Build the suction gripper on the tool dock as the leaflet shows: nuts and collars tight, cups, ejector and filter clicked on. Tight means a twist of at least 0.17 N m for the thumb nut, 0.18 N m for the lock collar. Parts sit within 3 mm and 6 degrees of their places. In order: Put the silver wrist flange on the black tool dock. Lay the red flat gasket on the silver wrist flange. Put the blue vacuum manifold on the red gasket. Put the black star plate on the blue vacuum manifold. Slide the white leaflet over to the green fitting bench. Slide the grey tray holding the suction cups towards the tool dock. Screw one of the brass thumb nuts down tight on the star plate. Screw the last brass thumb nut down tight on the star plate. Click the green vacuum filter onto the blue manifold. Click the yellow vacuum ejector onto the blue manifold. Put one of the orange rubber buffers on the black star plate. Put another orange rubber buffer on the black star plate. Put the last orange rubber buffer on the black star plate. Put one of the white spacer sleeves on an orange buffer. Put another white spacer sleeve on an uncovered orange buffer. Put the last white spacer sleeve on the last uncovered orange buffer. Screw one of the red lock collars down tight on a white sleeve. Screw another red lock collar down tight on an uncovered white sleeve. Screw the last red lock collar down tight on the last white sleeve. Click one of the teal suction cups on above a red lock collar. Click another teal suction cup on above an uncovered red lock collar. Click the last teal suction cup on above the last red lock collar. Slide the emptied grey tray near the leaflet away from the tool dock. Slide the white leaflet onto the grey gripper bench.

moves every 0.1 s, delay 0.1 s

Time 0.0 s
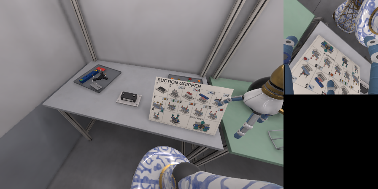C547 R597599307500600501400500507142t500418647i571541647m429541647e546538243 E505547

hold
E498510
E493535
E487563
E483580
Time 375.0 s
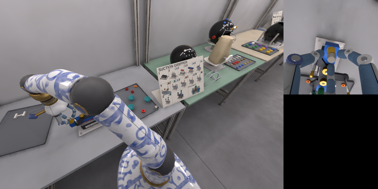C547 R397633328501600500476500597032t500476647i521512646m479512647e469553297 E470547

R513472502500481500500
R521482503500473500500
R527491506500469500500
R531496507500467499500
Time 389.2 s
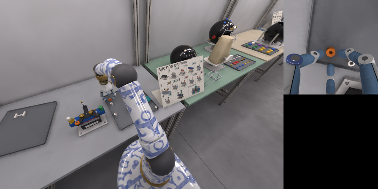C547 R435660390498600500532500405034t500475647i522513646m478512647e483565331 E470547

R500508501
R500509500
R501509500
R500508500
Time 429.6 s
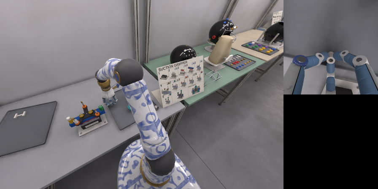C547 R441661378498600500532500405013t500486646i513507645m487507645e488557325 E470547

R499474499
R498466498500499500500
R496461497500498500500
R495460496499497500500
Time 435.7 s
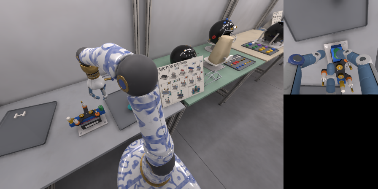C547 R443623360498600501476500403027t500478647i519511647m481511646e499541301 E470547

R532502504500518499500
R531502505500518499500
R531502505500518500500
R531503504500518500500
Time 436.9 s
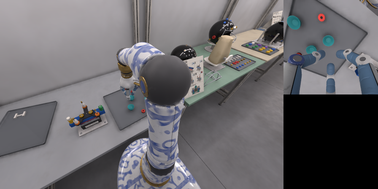C547 R482626365499600501413500450027t500478647i519511647m481511646e510538292 E470547

R526504504500518500500
R526504503500518500500
R526505502500518499500
R525506502500518499500
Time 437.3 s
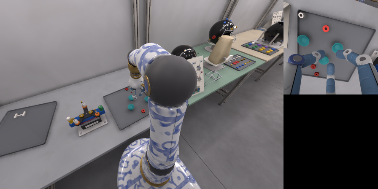C547 R493628366499600501403500476027t500478647i519511647m481511646e512537292 E470547

R525507503500518500500
R527508504500519500500
R527509503500519499500
R527510502500518499500
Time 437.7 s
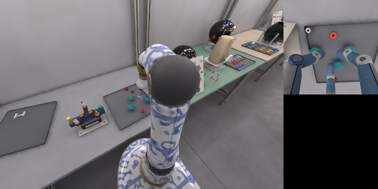C547 R505631367500600501400500504027t500478647i519511647m481511646e514537292 E470547

R527511501500518500500
R527513501500518500500
R527520501500517500500
R527527502500516499500
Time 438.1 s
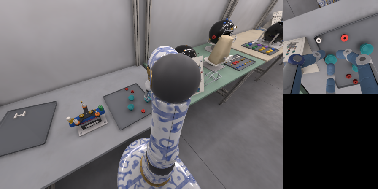C547 R517636368500600501405500531027t500478647i519511647m481511646e515538294 E470547

R521534502500512499500
R513537501501507500500
R506532500501503500500
R501521499
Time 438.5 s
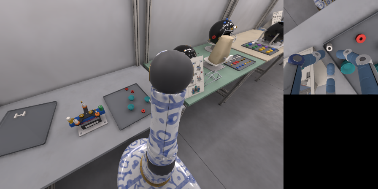C547 R526650368500600501412500548027t500478647i519511647m481511646e515540303 E470547

R499510499
hold
hold
hold
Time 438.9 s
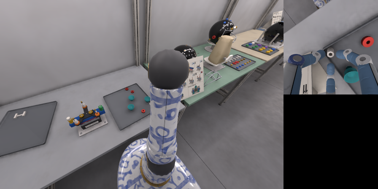C547 R526656368501600501413500549027t500478647i519511647m481511646e515541306 E470547

R500502501
R501505501
R501507502
R501509502
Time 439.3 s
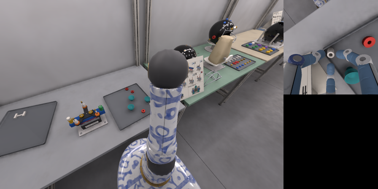C547 R526658368501600501413500549027t500478647i519511647m481511646e514542307 E470547

R500509501
R500509500
R500507500
R500505500
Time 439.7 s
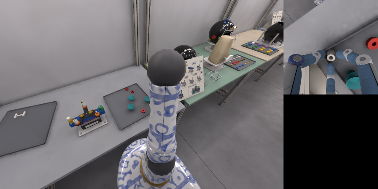C547 R527662369501600501413500549027t500478647i519511647m481511646e514543310 E470547

hold
hold
Rt500502500i498499500m502499500
Rt500504500i496497500m504498500
hold
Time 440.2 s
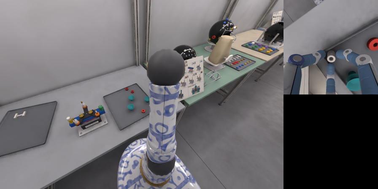C547 R527662369501600501413500549026t500479646i518511647m482510646e514543311 E470547

R499502500t500504500i496498500m504498500
Rt500502500i497498499m503498499
Rt500505498i493496497m507496497
Rt500508497i489494495m510494495
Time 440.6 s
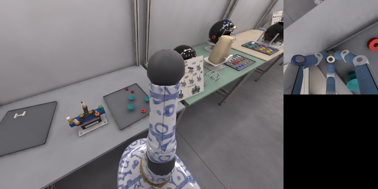C547 R527662369501600501413500549017t500483646i514508646m486508646e514543311 E470547

Ri490494495
Ri491495495
R500500500
R500499500
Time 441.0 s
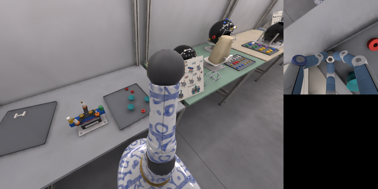C547 R526662369501600501413500549013t500485646i512507646m488507645e514543311 E470547

R500498500t500507497
R500497500
R500494500
R500486500
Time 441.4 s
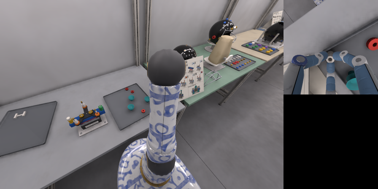C547 R527661369501600501413500549013t500485646i512507645m488507645e514543310 E470547

R499477499
R495468497500497500500
R490462496500493500500
R483464495499489500500
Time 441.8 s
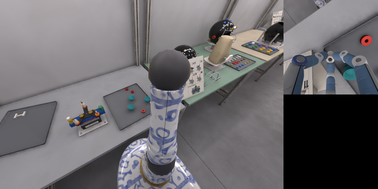C547 R526652368501600502412500547013t500485646i512507645m488507645e515540303 E470547

R479470494499485500500
R477477494499483500500
R477483494500483500500
R477487494500482500500
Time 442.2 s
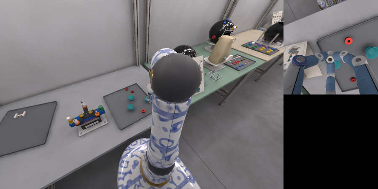C547 R517639366501600501404500528013t500485646i512507645m488507645e515538294 E470547

R479490493499482500500
R479491493499483500500
R479492494500483501500
R480492494500482501500
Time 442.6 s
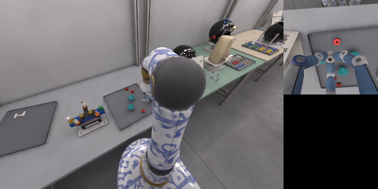C547 R508634363501600501400501501013t500485646i512507645m488507645e515537289 E470547

R480492494500482500500i493496496m508494495
R479494494500483500500
R479494494500483500500
R479494494499482500500
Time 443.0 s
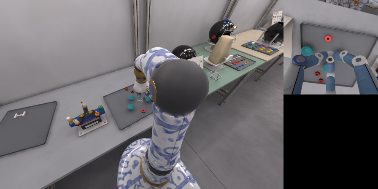C547 R498631361500600502403501475013t500484646i512507645m488507645e515537287 E470547

R479494494499482501500
R479495494500482501500
R479494494500482500500
R479494495500483500500
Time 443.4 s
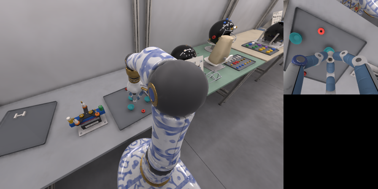C547 R489628358500600501414500449013t500484646i512507645m488507645e514537285 E470547

R478495495500483501500
R479496494500483501500
R480495494500482500500
R480494495500482500500
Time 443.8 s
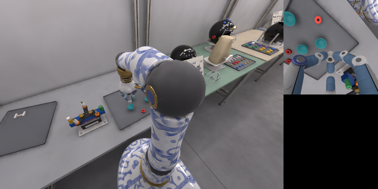C547 R480626356499600501430500429013t500484646i512507645m488507645e513537286 E470547

R480495495500483500500
R480496494499482500500
R480496494499482501500
R480496494500483501500
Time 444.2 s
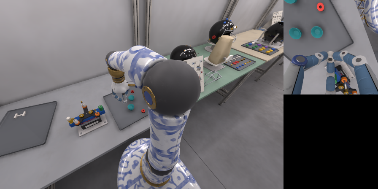C547 R471624353500600501452500412013t500484646i512507645m488507645e511537287 E470547

R480495494500483500500
R480495494500482500500
R480496493500482501500
R478496493500482501500
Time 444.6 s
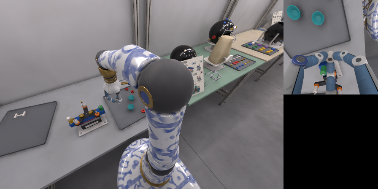C547 R462622351499600500477500403013t500484646i512507645m488507645e509537288 E470547

R477496493500483500500
R476497493500483500500
R476498492500482500500
R475499492500482501500
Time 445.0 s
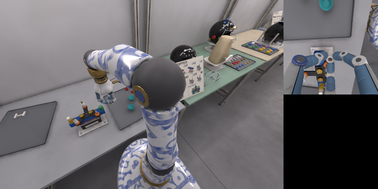C547 R451620348499600500503500400013t500484646i512507645m488507645e506538290 E470547

R473501492500483501500t500508496m508495496
R471504491500483500500
R470505489500483500500
R477505491500487501500
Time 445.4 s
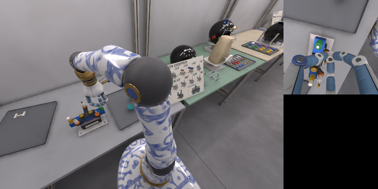C547 R438621343499600500533500406013t500485646i512507645m488507645e500540295 E470547

R485504494500492501500
R493502497500496501500
hold
hold
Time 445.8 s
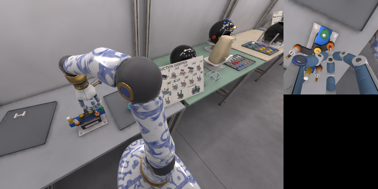C547 R432622341499600500543500410013t500485645i512507645m488507645e498540296 E470547

hold
R499501500
R499501499
R499501499
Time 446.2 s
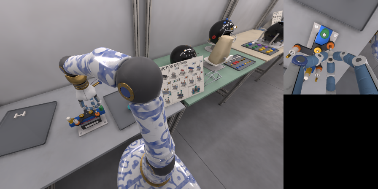C547 R432623341498600500543500410013t500485645i512507645m488507645e498540296 E470547

hold
R500501500
hold
hold
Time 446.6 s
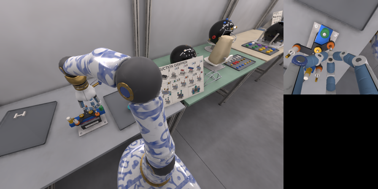C547 R431623340498600500543500410013t500485645i512507645m488507645e498540296 E470547

hold
R500501500
R500502500
R500503500
R500504500
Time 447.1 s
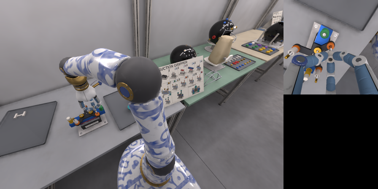C547 R431624340498600499543500410013t500485645i512507645m488507645e498540296 E470547

R500506500
R500507500
R500507500
R500507500
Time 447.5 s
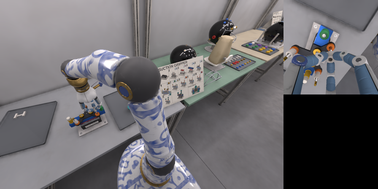C547 R431627340498600499543500410013t500485645i512507645m488507645e497541297 E470547

R500508500
R500508500
R500507500i495496498m507494496
R500506500
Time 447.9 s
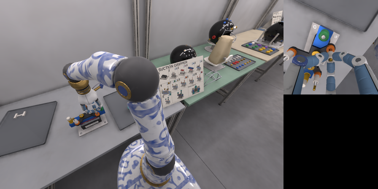C547 R431630340498600499543500410010t500487645i511506645m489507645e496541297 E470547

R500505500
R500504500
hold
hold
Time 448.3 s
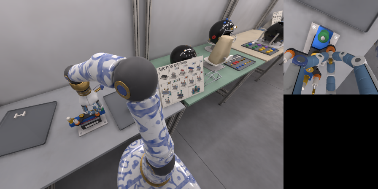C547 R431632340498600499543500410010t500487645i511506645m489507645e496541298 E470547

Ri494497497
hold
Rt500505498i495498498m505495497
R500501500t500502499i498499499m502498499
R500502500t500499500i501500500m499500500
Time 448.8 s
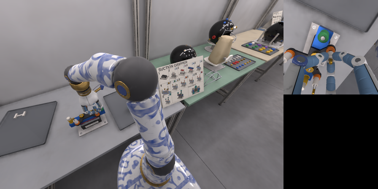C547 R431632340498600500543500410010t500486645i511506645m489507645e496541298 E470547

Rt500499500m499501500
Rt500498500i502501500m498501500
Rt500498500i502501500m498501500
Rt500496500i504502500m497502500
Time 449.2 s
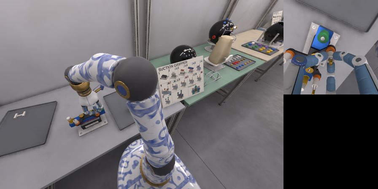C547 R431633340498600500543500410013t500485645i512507646m487508645e496541298 E470547

Rt500497500i505503500m497502500
Rt500497501m496502501
R500498500t500497501i504502501m496502501
R500489500t500497501i503502501
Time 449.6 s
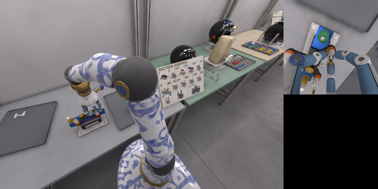C547 R431633340498600500543500410022t500481645i517509645m484510645e496541298 E470547

R503480501t500496501i503502501m496502501
R515479506500503500500
R529484512500506500500t500497500i502502500
R538492515500508500500
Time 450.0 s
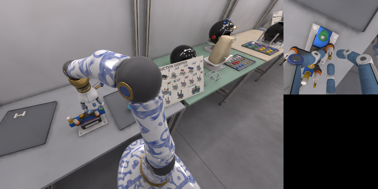C547 R434626341498600500542501409030t500477647i520511646m480512647e499540296 E470547

R541500515500508499500i502501500m499501500
R541506513500508499500t500499500
R541508513500508499500m499501500
R541509512500507499500
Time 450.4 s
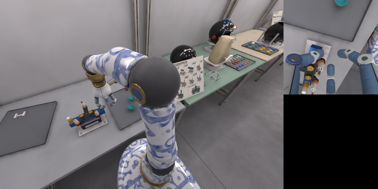C547 R451625348498600500530501405034t500475646i522512646m479512647e506538291 E470547

R541511512500507500500m499500500
R541513512500508500500
R539514512500508499500t500499500
R538514512500509499500
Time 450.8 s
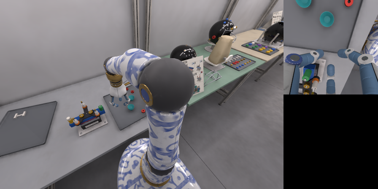C547 R469630353498600500519500402035t500475646i522513647m478513647e510537288 E470547

R539515512500509499500
R539515511500510499500
R538517510500510499500
R535522510501509500500
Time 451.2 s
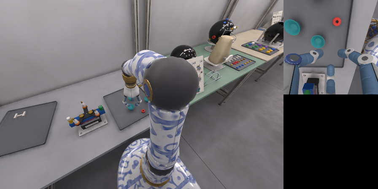C547 R486637358498600500505500400035t500474646i522513647m478513647e512537290 E470547

R531527509501507500500
R523533506500505499500
R514537504500503499500
R507532502
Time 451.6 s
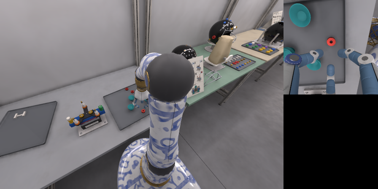C547 R500649362498600500494500400036t500474646i522513647m478513647e512538296 E470547

R503521500501501500500
R501510499
R500503500
hold
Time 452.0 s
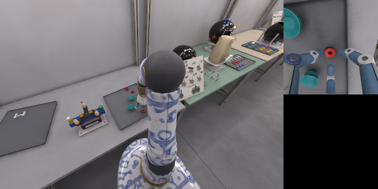C547 R502659362498600500492500400036t500474646i522513647m478513647e511540303 E470547

hold
R499503500e495501502
R498507501
R499510501
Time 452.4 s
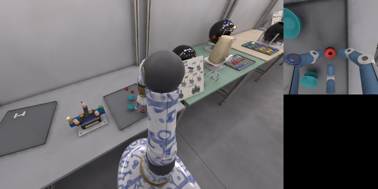C547 R502660363498600500492500400036t500474646i522513647m478513647e510540303 E470547

R500512500
R500510499
R501507500
hold
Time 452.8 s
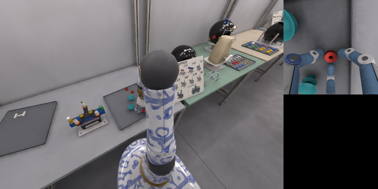C547 R502664363498600500492500400036t500474646i522513647m478513647e509542307 E470547

Ri501501500
R500501500
Rm500501500
Rt500502500i498499500m502499500
Rt500505500i496498500m504498500
hold
Rt500504500i496498500m504498500
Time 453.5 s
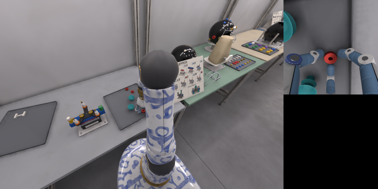C547 R502665363498600500492500400033t500476646i521512646m479512646e509542307 E470547

Rm502499499
Rt500505498i494496497m507496497
Rt500508496i490494495m510494495
Rm510494495
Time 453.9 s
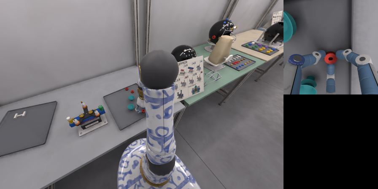C547 R502665363498600500492500400025t500479646i518510646m482510646e509542307 E470547

Rt500507497
R500499500
R500498500m509495496
R499498501
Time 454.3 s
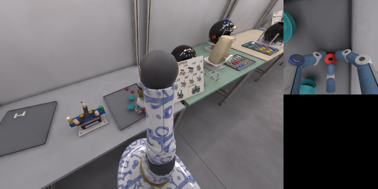C547 R502665363498600500492500400023t500481645i517509645m483510645e509542307 E470547

R499497501
R500494500
R500486500
R499478500
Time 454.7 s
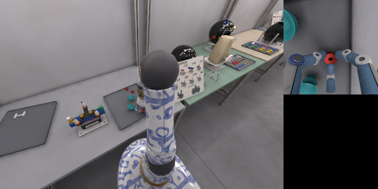C547 R502664363498600500492500400023t500481645i517509645m483510645e509542306 E470547

R497471499500499500500
R495466498500497500500
R490464496500496500500
R485466494499495500500
